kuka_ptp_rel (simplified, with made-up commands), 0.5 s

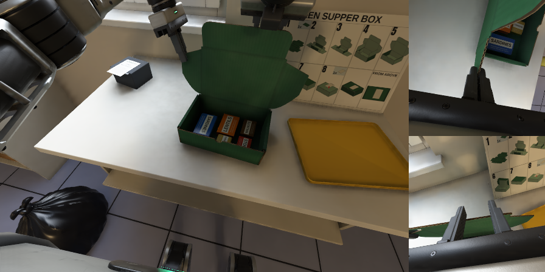R joints 123 19 -106 99 -112 77 -90, 557 -56 302, 77 -10 -63, -14 -99 0, 40. L joints 94 17 -76 34 100 -101 -76, 595 156 194, -10 -33 -94, -99 14 6, 2. Torso joints 360. Base. Camera 115 13 428, 63 11 -77, 17 -99 0

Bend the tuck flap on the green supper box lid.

R: PTP_REL {A1 -1.98, A2 0.33, A3 -1.73, A4 9.92, A5 -4.24, A6 2.14, A7 10.44}
L: GRIP(0.0)
